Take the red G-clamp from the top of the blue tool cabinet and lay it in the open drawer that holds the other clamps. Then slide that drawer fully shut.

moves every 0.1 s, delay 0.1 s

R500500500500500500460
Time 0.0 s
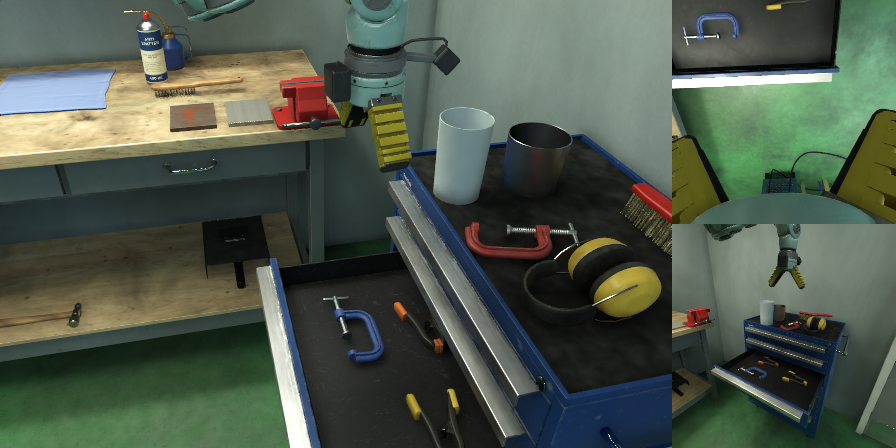C535 R515583408501600499534498406087e474533412

R505500502501497499460
R514500506503493498460e510509499
R522500510505489496500
R527500513507486495500
R531500514508485494460
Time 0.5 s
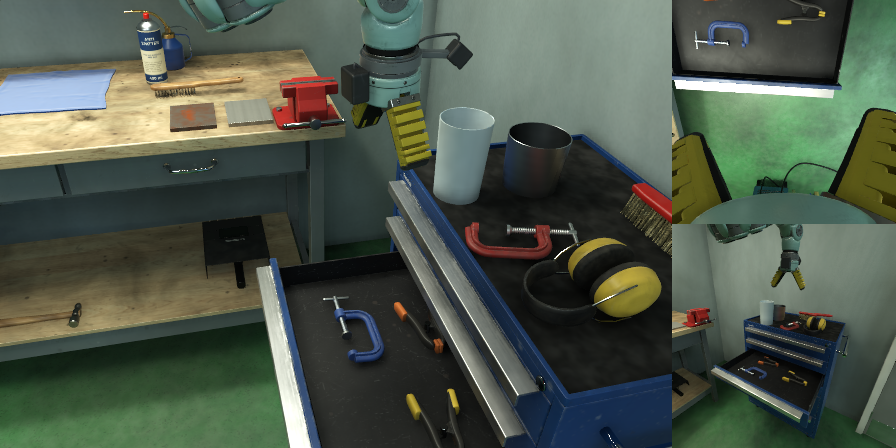C535 R522583411505600505545502411079e478536412

R532499514508484494462
R532499514507483494500
R532500514507484494500
R532500514508484494500
R532500514508484494500e529502499
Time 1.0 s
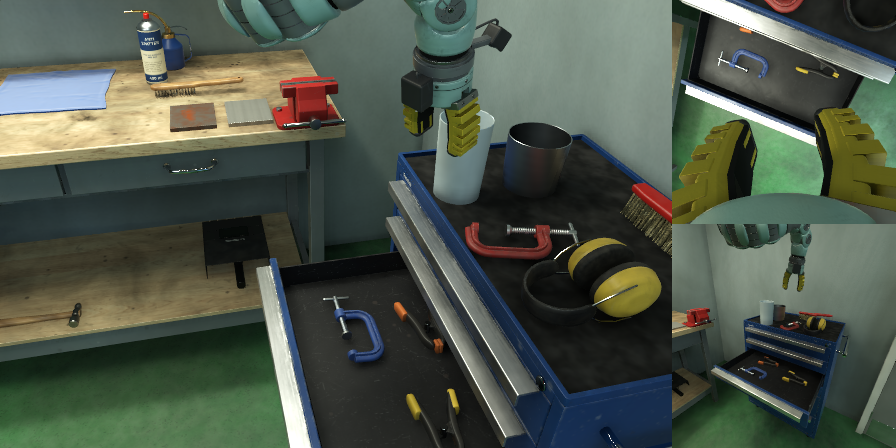C535 R540583419511597523570508429040e492540410

R532500514507484494500e529500501
R532500514507484494500e531502503
R532499514508484494500e532500504
R532499514507484494500e534499507
R532500513507484493500
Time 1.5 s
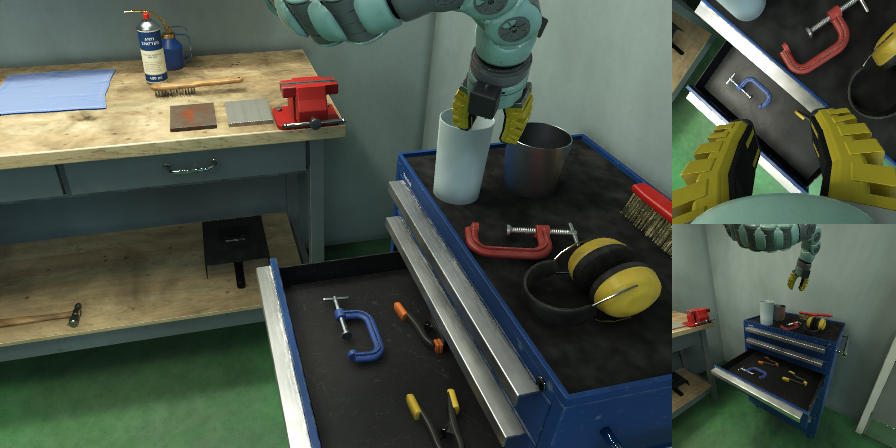C535 R558582427511590542589509456039e510541411

R532500513507484493500
R531500513507484494500
R531499513506485494500
R528500512506487495500
R522500509505489496500
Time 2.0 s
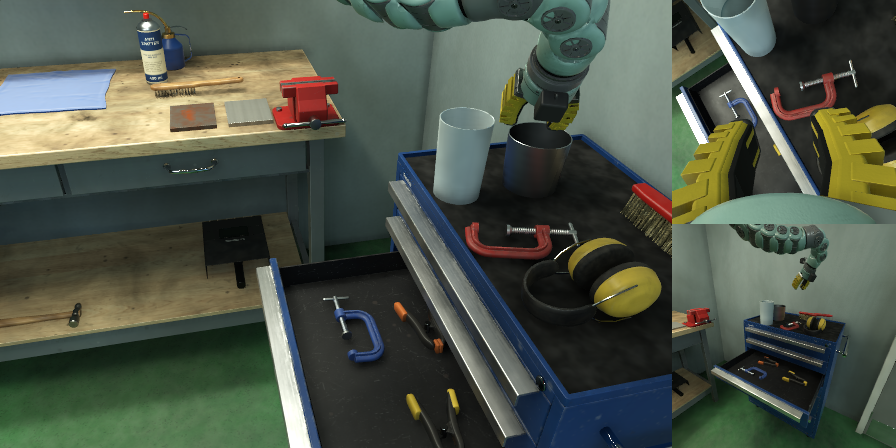C535 R574582435506582557599503485039e531540417

R513500505502493497500
R505500502
hold
hold
hold
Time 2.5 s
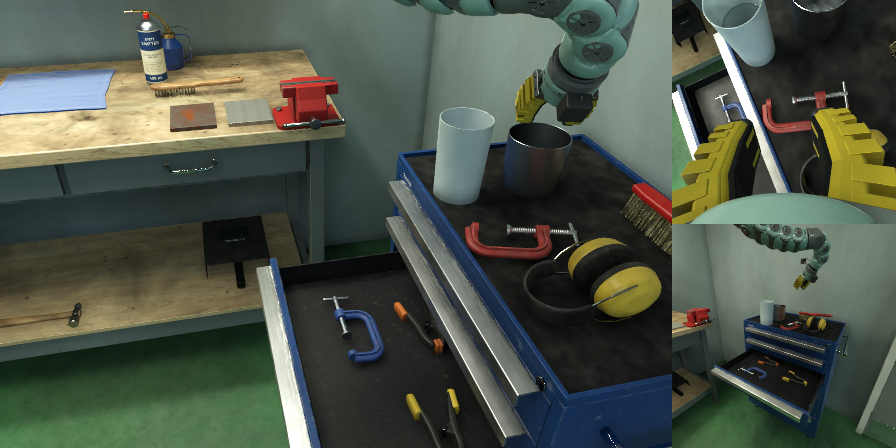C535 R579582437504580560600500493039e540537421

R500503500e501503500
R500509500e501508500
R500516500e501514500
R500521499e501517501
R500521500e501519501
R500520500e500520500
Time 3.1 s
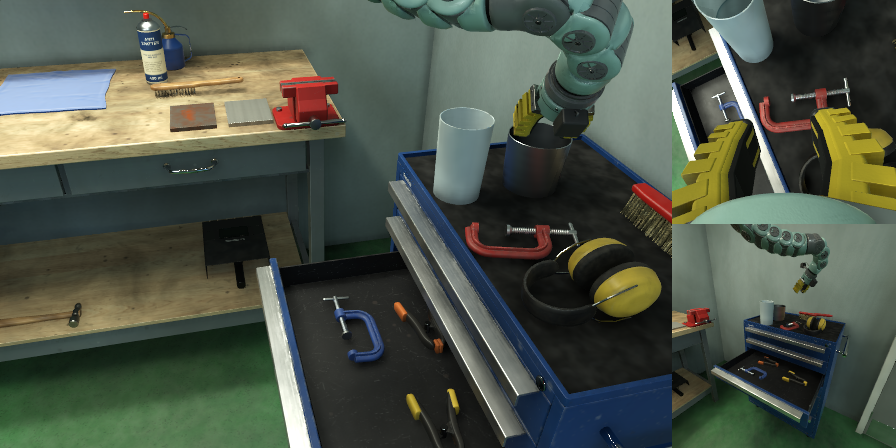C535 R579589437504580560600500493039e540542422

R500519500e500520500
R500521500e500521500
R500522500e500522500
R500521499e500522499
R500521500e500522499
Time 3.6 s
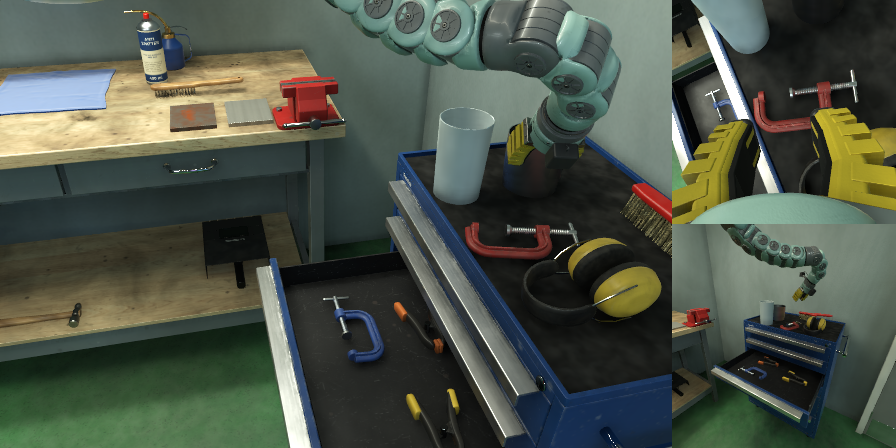C535 R579600437504580560600500493039e540554422

R500519500e500519500
R500519500e500519500
R500520501e500520500
R500518500e500518500
R500517500e500517500
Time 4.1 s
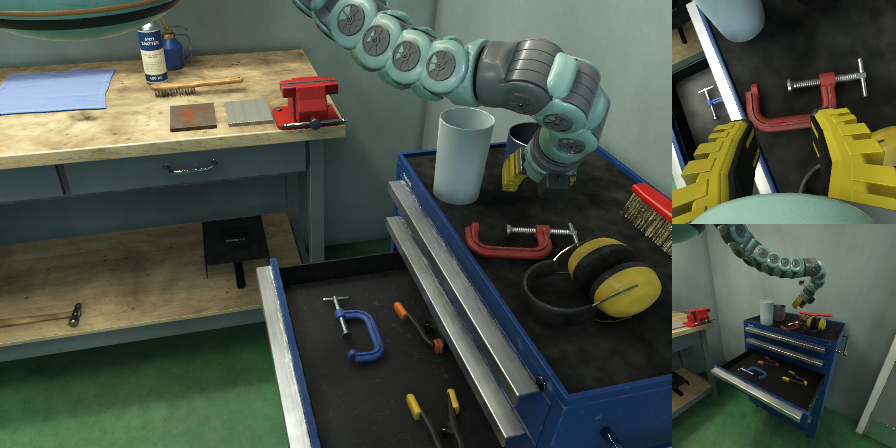C535 R579611437504580560600500493039e540565421

R500517500e500518500
R500519500e500520500
R500520500e500521500
R500517500e500520499
R500512500e499515499
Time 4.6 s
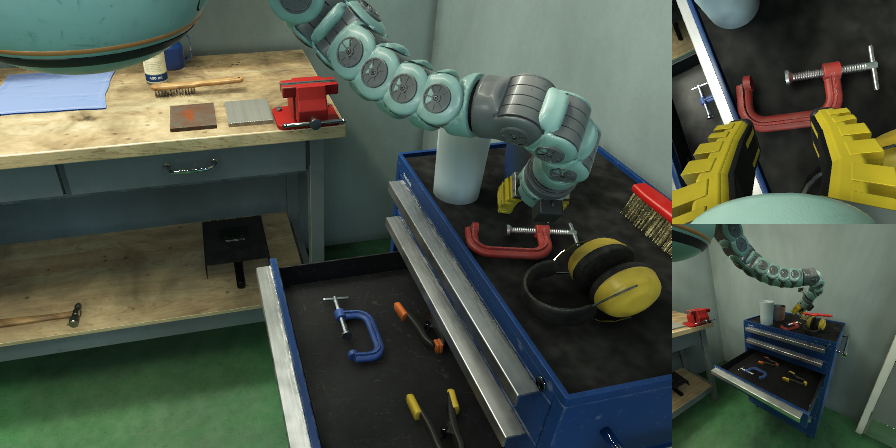C535 R579621437504580560600500493039e540575421

hold
hold
hold
hold
R500501500
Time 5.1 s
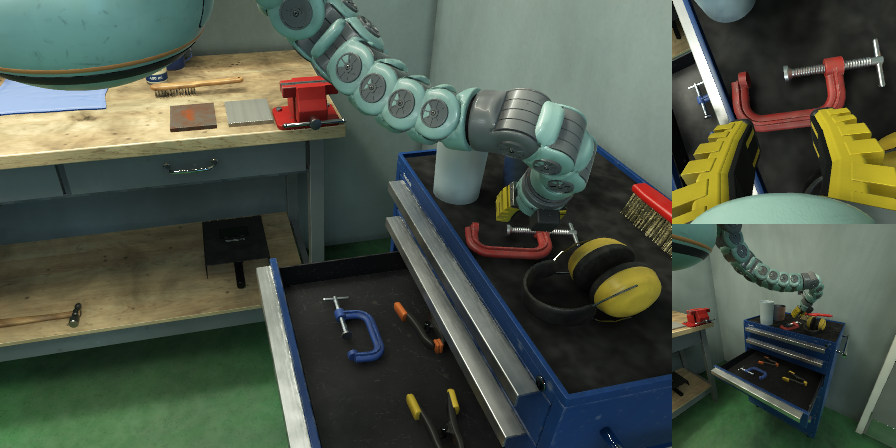C535 R579624437504580560600500493039e540579421

hold
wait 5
R501509508
R502518518
R502525525
R503528526500501500500
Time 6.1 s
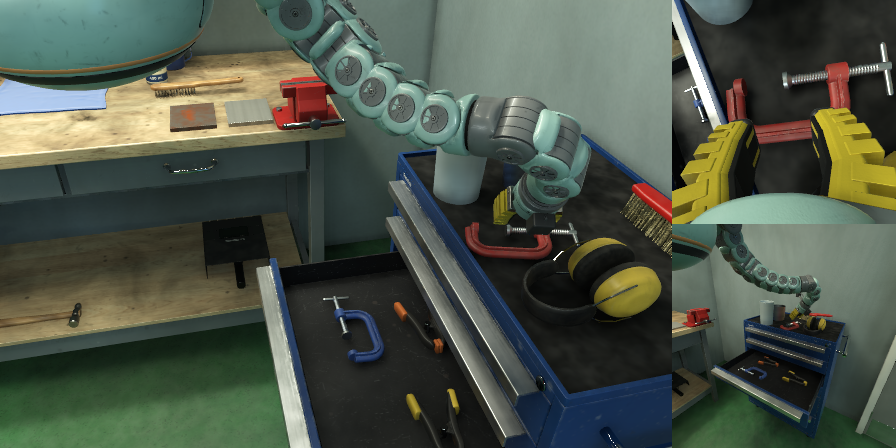C535 R580630442504580560600501493039e540582423

R503528522
R502527516
R501524511
R501518507500500499531
R501513503
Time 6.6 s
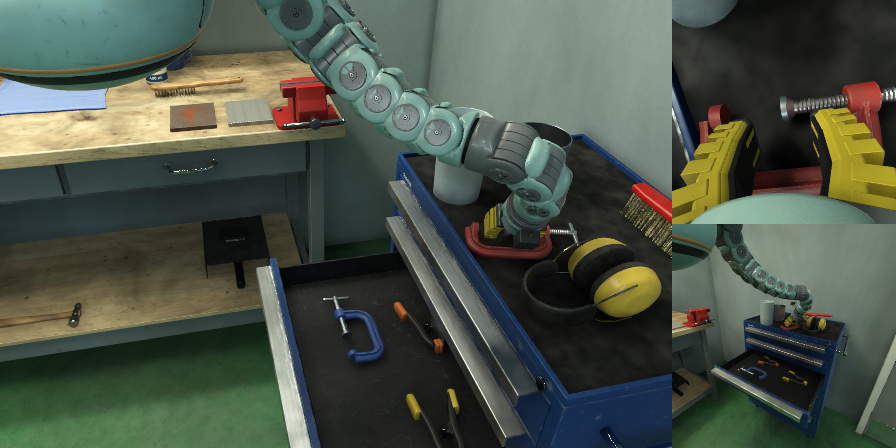C535 R581644452504580560600501493039e541589431

R501507501
R500504500
hold
hold
R500501500
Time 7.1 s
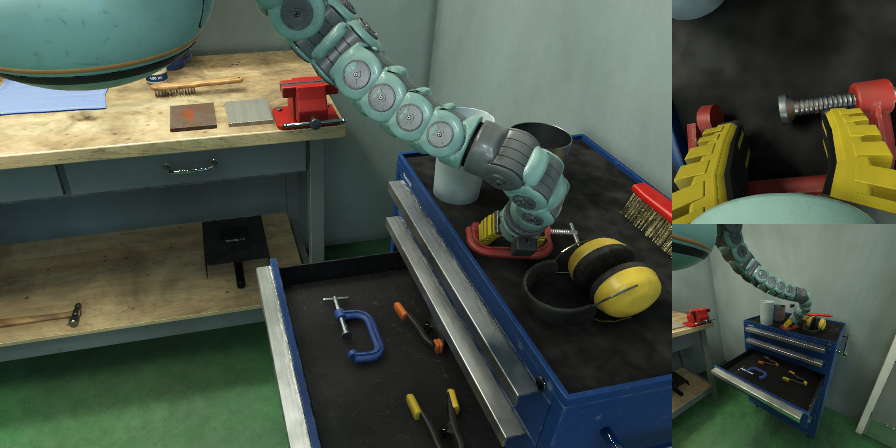C535 R581647452504580560600500492052e542590432

hold
R501502500
hold
hold
hold
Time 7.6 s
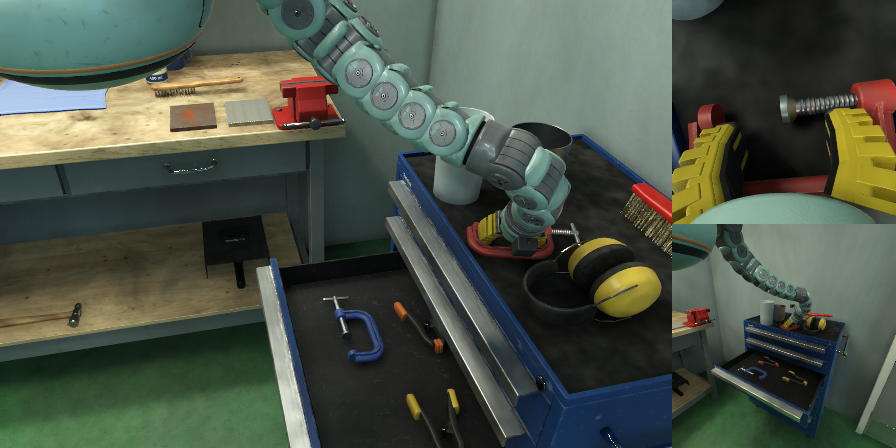C535 R581647452504580560600501493056e543589433

R500500500
R500496500
R500489499
R501477496
R501471493
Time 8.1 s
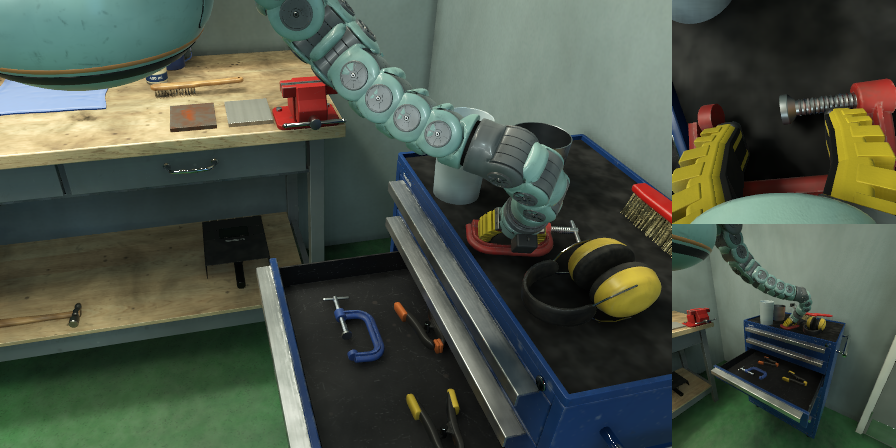C535 R581644452504580560600501492055e542590432

R501480495
hold
hold
hold
hold
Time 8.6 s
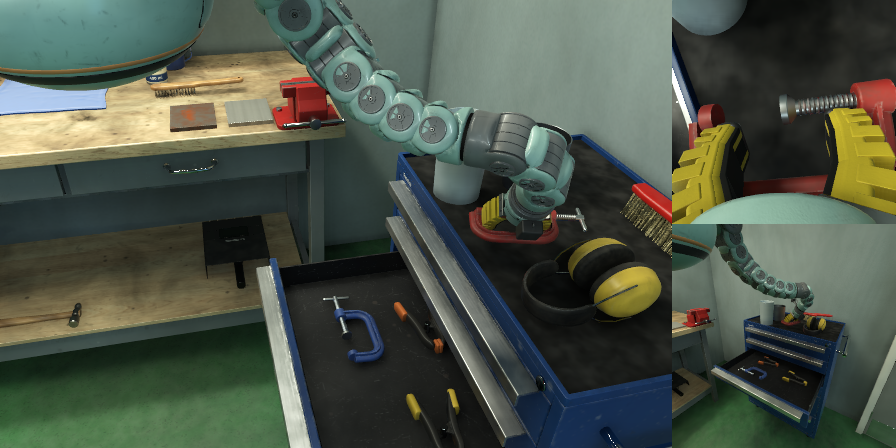C535 R581638450504580560600500492055e540588430

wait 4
R489496495500505499500
R476493492500509499500
R465494489500511500500
R464493489501512500500
R460494485501513500500
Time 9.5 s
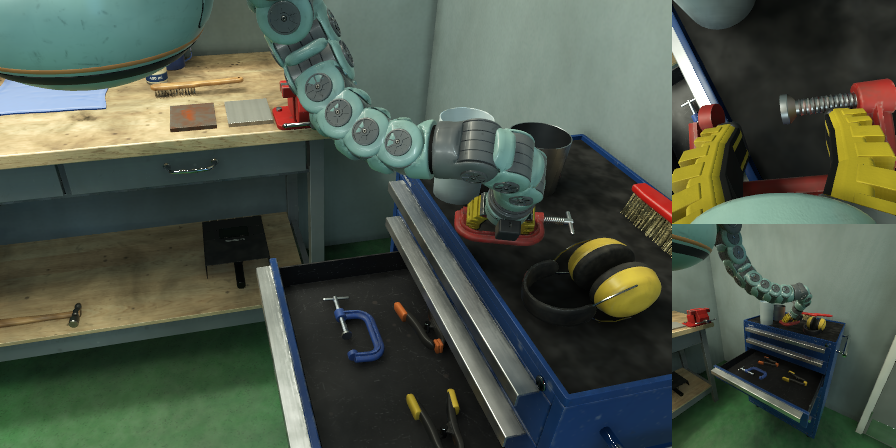C535 R572636447512580559598499481055e525592423

R457496482501514500500
R456497479501515500500
R456498478501515500500
R456501478501515500500
R456505478501516500500e446504507
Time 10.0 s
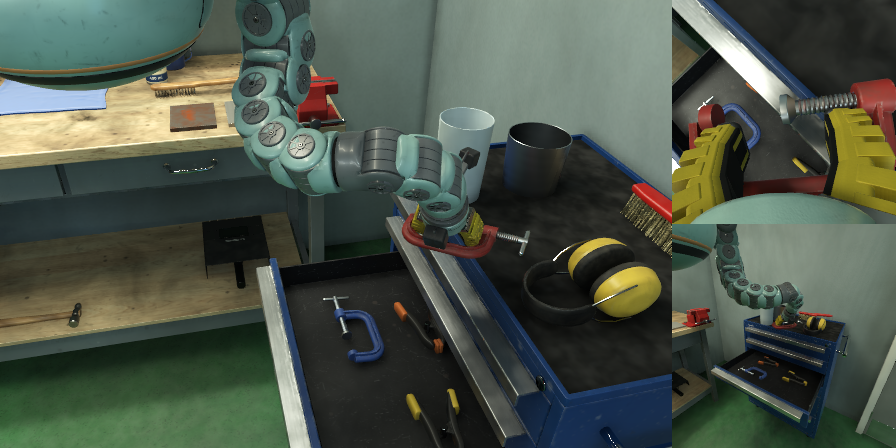C535 R548635437527580553590499456055e493592414

R458512480501516500500e451514517
R462521482501515500500e459514520
R468530484501515500500e468512519
R475538486500516500500e476513518
R483540490499516500500e484515516
